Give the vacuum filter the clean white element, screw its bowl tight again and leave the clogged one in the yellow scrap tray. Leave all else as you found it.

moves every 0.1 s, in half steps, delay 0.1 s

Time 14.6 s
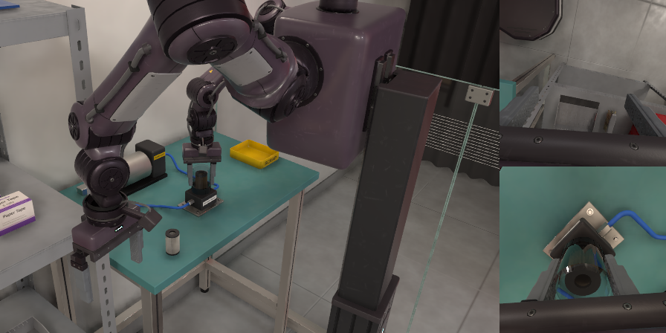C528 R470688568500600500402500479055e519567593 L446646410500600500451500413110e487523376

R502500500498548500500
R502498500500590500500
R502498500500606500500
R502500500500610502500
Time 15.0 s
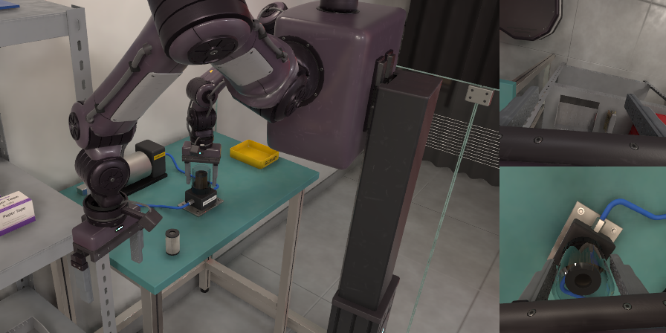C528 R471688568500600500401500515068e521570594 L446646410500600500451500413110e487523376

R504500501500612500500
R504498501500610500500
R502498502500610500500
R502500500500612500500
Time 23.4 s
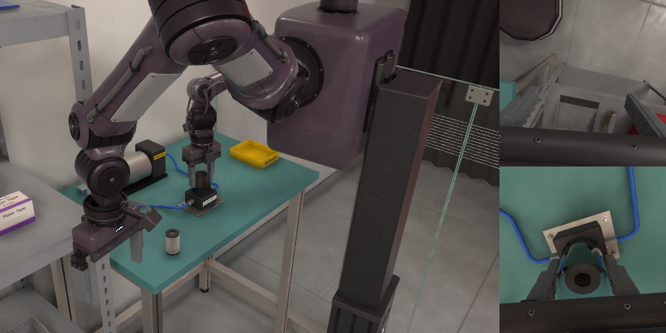C528 R470688568500600500569500573056e531586596 L446646410500600500451500413110e487523376

R504498501500388500500
R504500501500388500500e478472496
R504500501500388500500
R504500501500388500500
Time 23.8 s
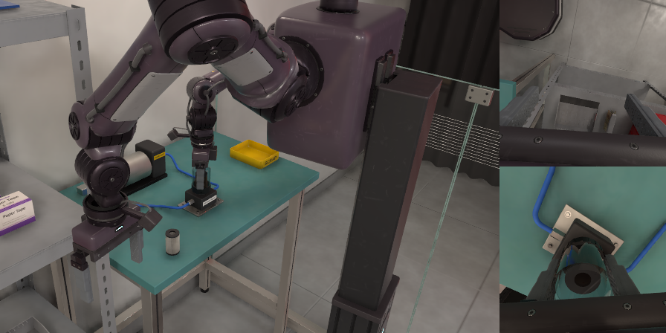C528 R470688568500600500490500599056e528581596 L446645410500600500451500413110e487523376

R504500501500390500500
R504500501500388500500
R504500501500388500500
R504500501500390500500
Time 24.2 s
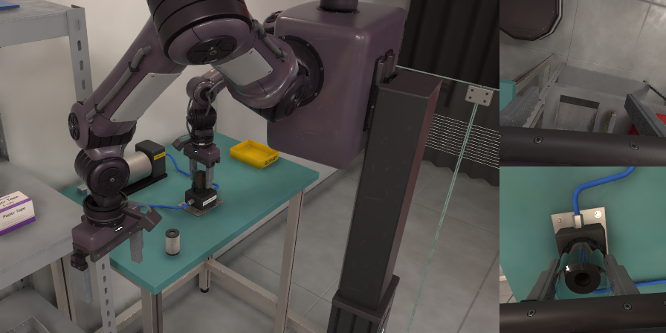C528 R470688568500600500418500557056e525575596 L446646410500600500451500413110e487523376

R504500501500390500500
R504500501500396500500
R504500501500436500500
R504500501500478500500
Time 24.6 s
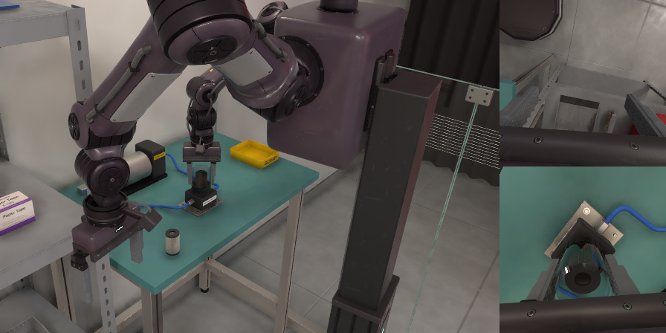C528 R470688568500600500402500483056e521569594 L446646410500600500451500413110e487523376

hold
hold
R504500501500500500515
R504500501500508500512
R504500501500548500500e502508500
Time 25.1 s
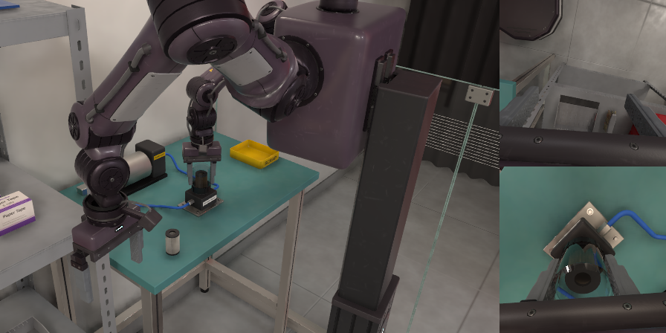C528 R470688568500600500402500478056e520568594 L446646410500600500451500413110e487523376

R502498500500590500500
R500498500500608500500
R502498500500612500500
R502498502502610500500
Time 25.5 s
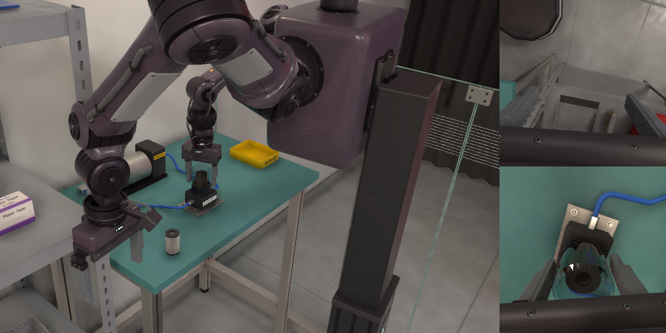C528 R471688568501600500406501535068e523572595 L446646410500600500451500413110e487523376

R502500500502610502500
R502500500500612502500
R502498500500612500500
R504498501500612500500
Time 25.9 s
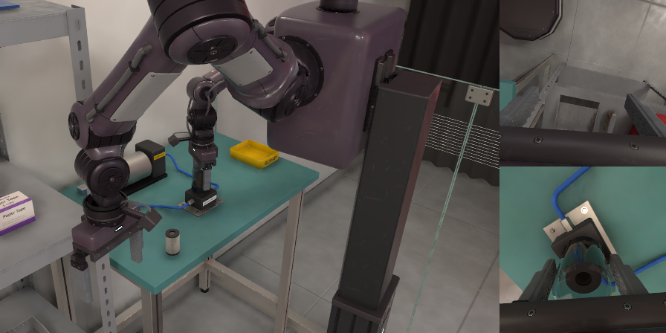C528 R470688568500600500466500594068e527579596 L446646410500600500451500413110e487523376

R504500501500610500500
R502500500500610500500e507522497
R502500500500612500500
R502498500500612500500
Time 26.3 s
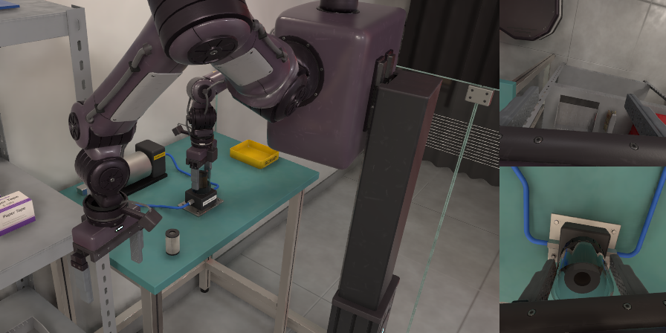C528 R470688568500600500548500587068e530584596 L446646410500600500451500413110e487523376

R504498501500610500500
R504500501500612500500
R502500500500612500500
R502500500500612500500e503518493
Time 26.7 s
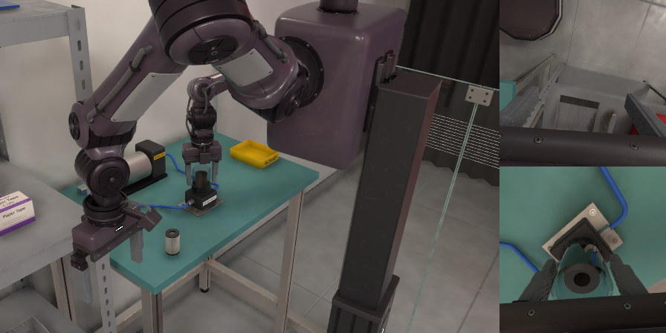C528 R471688568500600500598500520068e533590596 L446646410500600500451500413110e487523376

R502500498500610500500
R502498500500610500500
R504498501500612500500
R504500501500612500500
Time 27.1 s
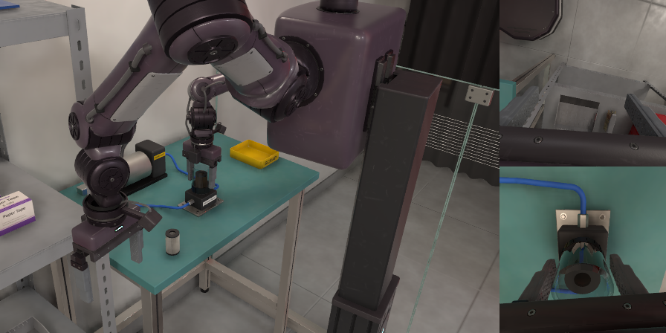C528 R470688568500600500579500439068e535595594 L446646410500600500451500413110e487523376

R504500501500604500478e499510494
R502498500500564500500
R500498500500514500500
R502500498500456500500
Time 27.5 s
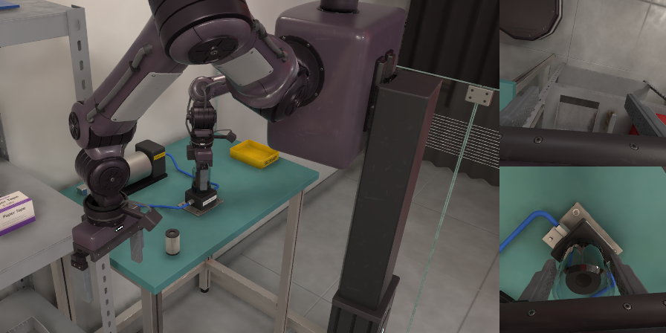C528 R470688568500600500521500402068e537597593 L446645410500600500451500413110e487523376

R504500501500410500500
R504498501500390500500
R504498501500388500500e486474508
R504498501500388500500
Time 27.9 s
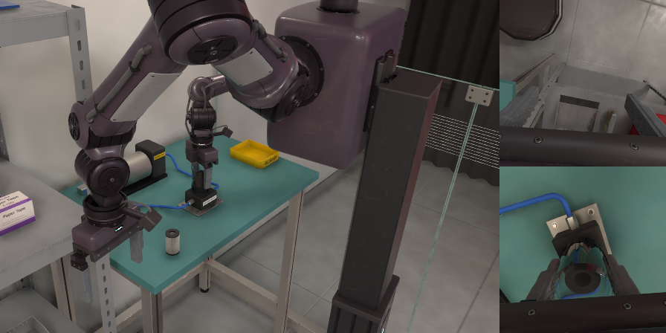C528 R470688568500600500570500428057e535595594 L446646410500600500451500413110e487523376

R504498501500388500500
R504498501500388500500
R504498501500388500500
R504498501500388500500
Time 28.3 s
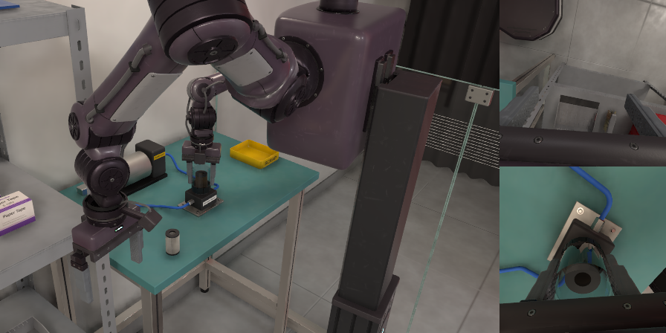C528 R470688568500600500600500506056e533589596 L446646410500600500451500413110e487523376

R504498501500388500500e482472501
R504498501500390500500
R504498501500390500500
R504498501500388500500
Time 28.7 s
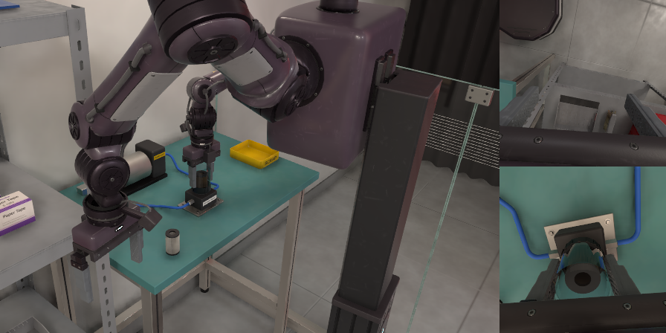C528 R470688568500600500561500579056e530584596 L446645410500600500451500413110e487523376

R504498501500388500500
R504498501500388500500
R504496501500388500500e475470493
R504496501500390500500
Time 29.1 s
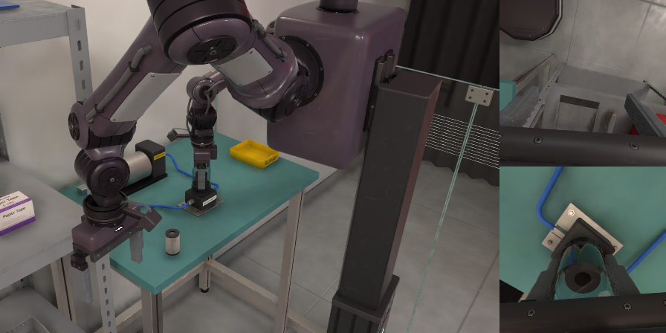C528 R470687568500600500479500598056e527578596 L446646410500600500451500413110e487523376

R504496501500388500500
R504494501500388500500
R504494501500388500500
R504494501500388500500
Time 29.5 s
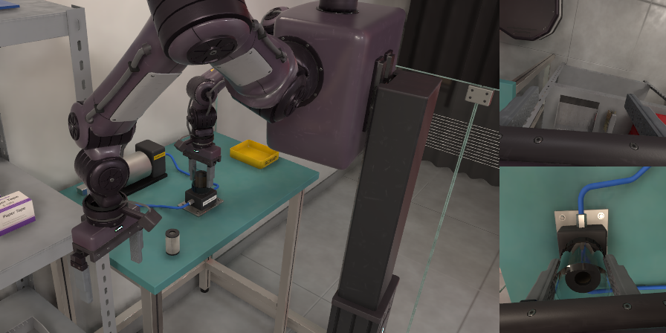C528 R470687568500600500412500548056e523572595 L446646410500600500451500413110e487523376

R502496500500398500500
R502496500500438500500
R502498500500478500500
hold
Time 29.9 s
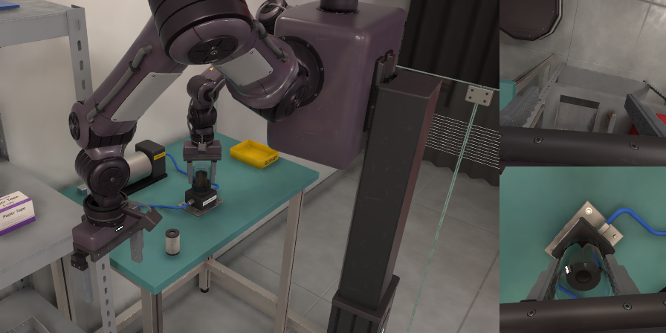C528 R470686568500600500402500480056e520566593 L446646410500600500451500413110e487523376

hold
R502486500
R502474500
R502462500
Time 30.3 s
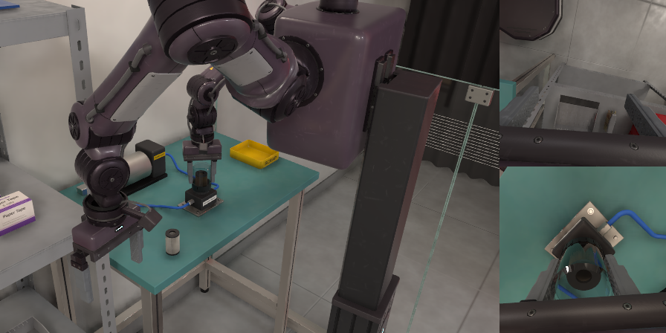C528 R471686568500600500402500478056e520565594 L446646410500600500451500413110e487523376

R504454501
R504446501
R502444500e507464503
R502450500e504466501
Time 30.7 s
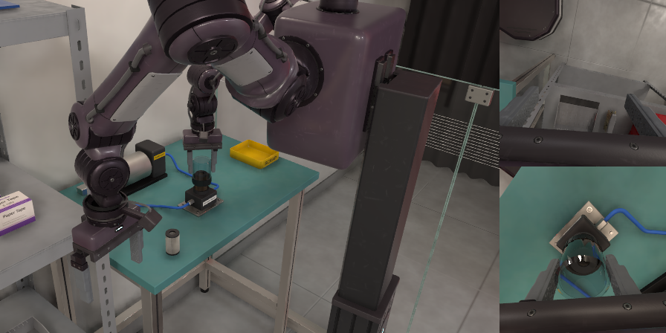C528 R471676568500600500402500479057e522559596 L446646410500600500451500413110e487523376

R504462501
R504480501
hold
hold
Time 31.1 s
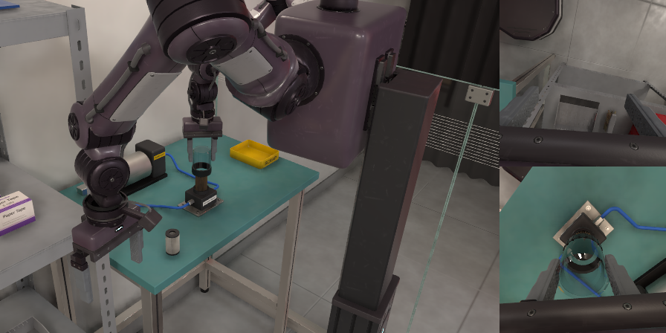C528 R471668568500600500402500479056e524554596 L446646410500600500451500413110e486523376

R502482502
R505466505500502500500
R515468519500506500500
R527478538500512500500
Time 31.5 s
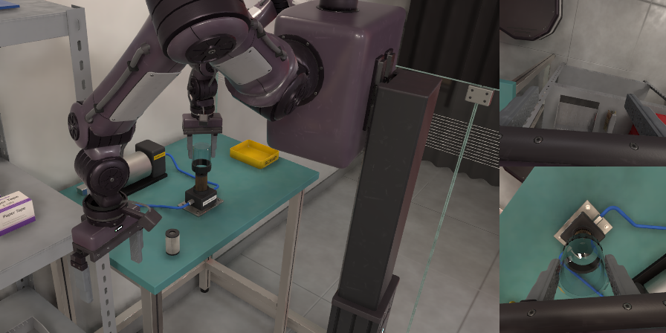C528 R471664568500600500402500479056e525552597 L446646410500600500451500413110e487523376

R539490560500520500500
R548498578500526500500
R553500583500530500500
R553502583500532500500
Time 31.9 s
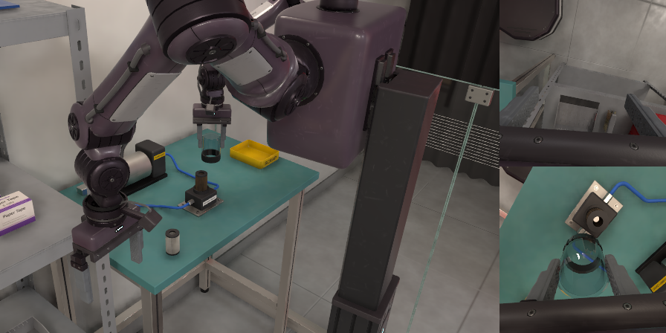C528 R478661581500600500400500493056e536550602 L446646410500600500451500413110e487523376

R550520577500532500500e557526519
R543542565502530500500e540538514
R529564542502522500500
R514580521500514500500
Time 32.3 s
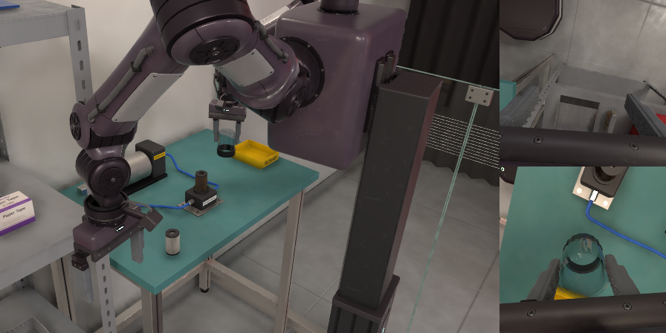C528 R489666597500600500402500518056e550555607 L447646410500600500451500413110e487523376

R505584505500508500500
R500578500502504500500
R502562498
R502542498500502502500
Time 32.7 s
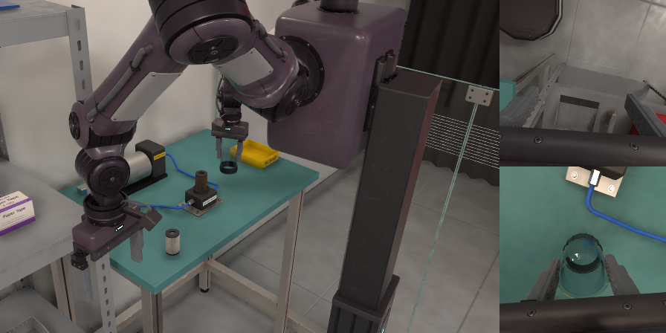C528 R490685600501600500403501525056e545565606 L446646411500600500451500413110e487523376

R502520498
hold
hold
hold
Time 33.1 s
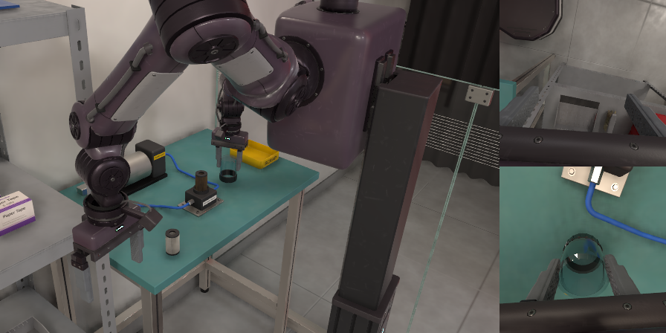C528 R490691600500600500403500526056e543568605 L446645410500600500451500413110e487523376

hold
hold
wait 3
R502510500
R500520500
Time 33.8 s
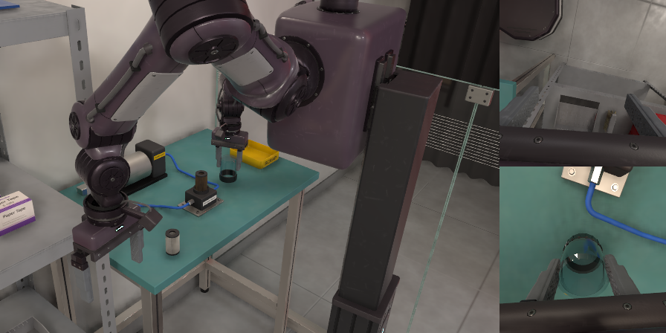C528 R490691600500600500403500526056e543568605 L446645410500600500451500413110e487523376

R500522498
R502518498
R504516501
R502512500
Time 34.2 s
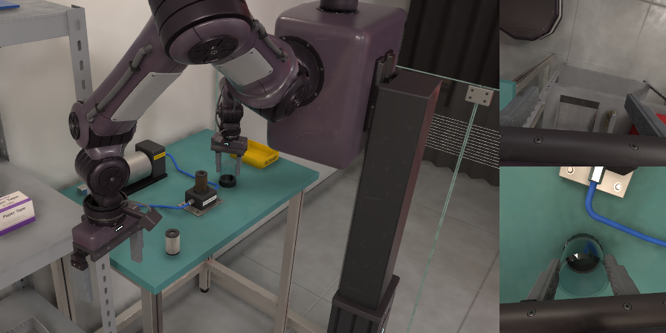C528 R490696600500600500403500526056e541571604 L446646410500600500451500413110e487523376

R502506498
hold
hold
R502500500
hold
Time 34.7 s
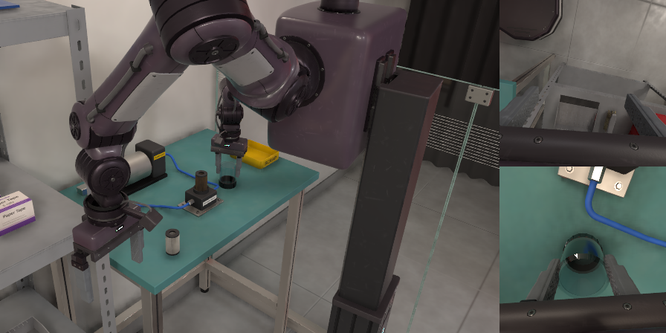C528 R490697600500600500403500526056e541572604 L446645410500600500451500413110e487523376

hold
hold
R502498500
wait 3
R502500498500500500516
R504502499
R504504499500498500500
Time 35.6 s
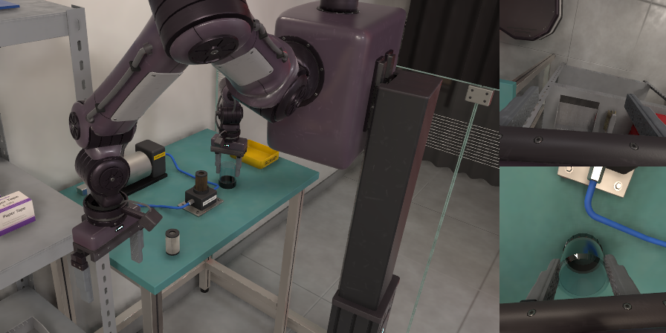C528 R490697600500600500403500526056e540572604 L446645410500600500451500413110e487523376

hold
R504502499500500500500
R502484500
R502462500
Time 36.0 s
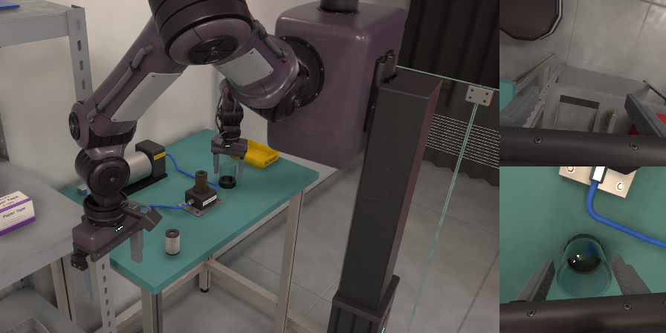C528 R490697600500600500403500525072e540572604 L446646410500600500451500413110e487523376

R502440500
R502424498
R496424489
R490436478
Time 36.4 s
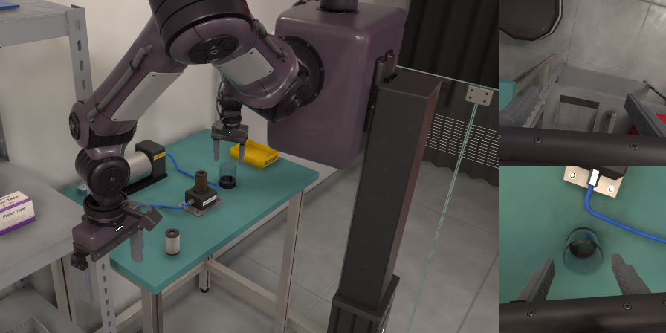C528 R490683600500600500403500526072e545565606 L446645410500600500451500413110e487523376

R477456459500492500500
R464472442500482500500
R457478429500478498500
R454478420500476500500
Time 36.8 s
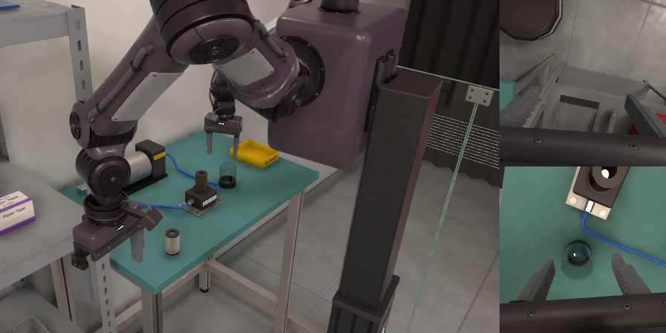C528 R483674589500600500401500517072e543560606 L446645410500600500451500413110e487523376

R456480420500478500500
R457482427500480500500
R467494439500484500500e444494471
R476510455498492500500e456504475
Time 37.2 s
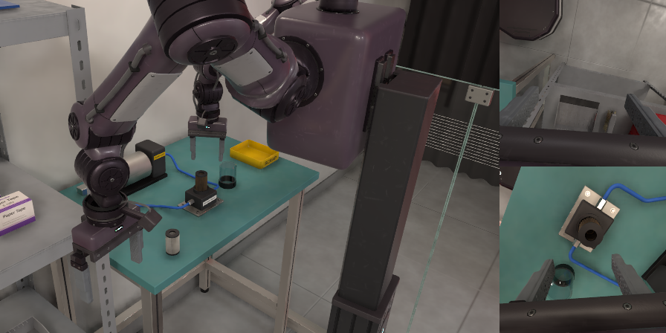C528 R473670572500600500400500500072e530559600 L446646410500600500451500413110e487523376

R488532477
R497550493500504500500
R502558500
R504558501
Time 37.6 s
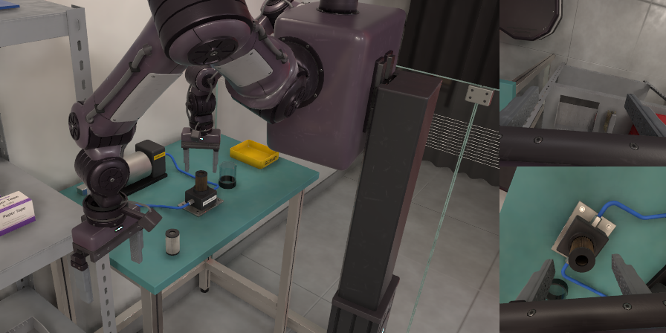C528 R470678568501600500400501500072e523563596 L446646410500600500451500413110e487523376

R504550501500500502500
R502536500500500502460
R502518500500500502460
R502504500500498500460
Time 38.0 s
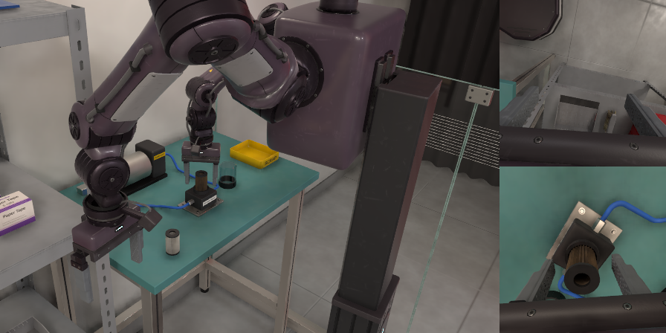C528 R470688568500600500400500500072e521570594 L446646410500600500451500413110e487523376

hold
R504498501500500500460
hold
hold
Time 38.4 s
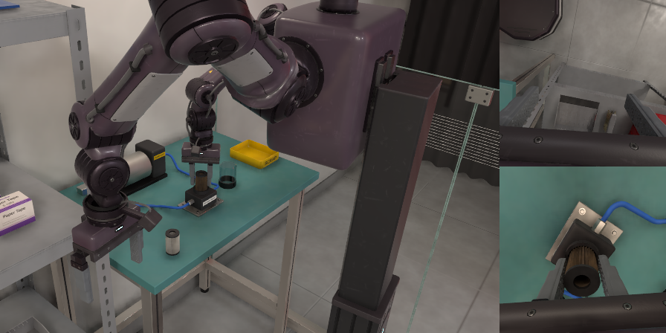C528 R470689568500600500400500500037e520570594 L446646410500600500451500413110e487523376

hold
hold
R502480500
R502460500500500502490
R504444501
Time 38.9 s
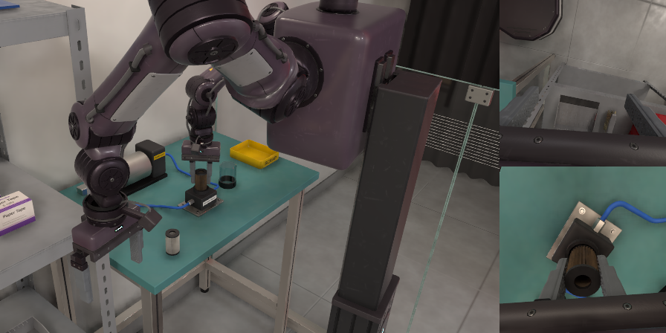C528 R470686568500600500400500500036e521569594 L446646410500600500451500413110e487523376

R504436503
R508440510500502498500
R514454521500504498500
R523476541500510500500
